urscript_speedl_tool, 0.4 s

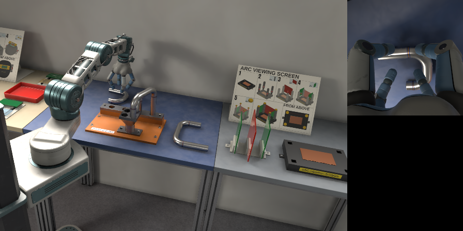R -229 779 1621, -9 99 7, 32 9 -94, 62, tips 0 -41 158, 40 0 158, 0 40 157, -40 0 158. Base. Camera 1695, 5 50 86, 100 -9 0

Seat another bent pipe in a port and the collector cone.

speedl(in_tool([0.000, -0.001, 0.006, 0.00, 0.00, 0.00]), a=5)
rq_move(157)
set_thumb([0.000, 0.000, 0.000])
set_index([0.000, 0.000, 0.000])
set_middle([0.000, 0.000, 0.000])
set_ring([0.000, 0.000, 0.000])
set_base([0.000, 0.000, 0.000])
